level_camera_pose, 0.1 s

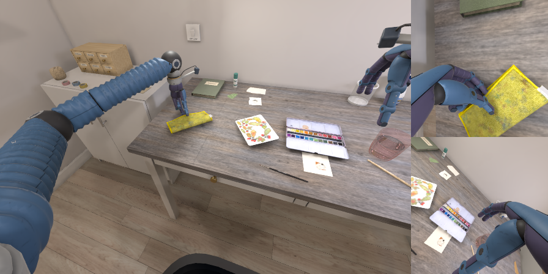R 371 241 348, 0 100 0, 35 0 94, 116, tips 15 -27 139, 24 111 142, 6 111 142, -9 31 77. L -120 491 696, 25 76 -59, 31 -64 -70, 24, tips 15 -22 144, 23 -62 142, 6 -61 142, -9 -32 70. Camera 521, -4 68 73, 100 6 0
R593560337500600500535500594116t500500500i500500500m500500500r500500500 L470623424525576441531436430024t500500500i500500500m500500500r500500500

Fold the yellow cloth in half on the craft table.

Rr500500494 L470623424525576441531435430024t500501499m501500500
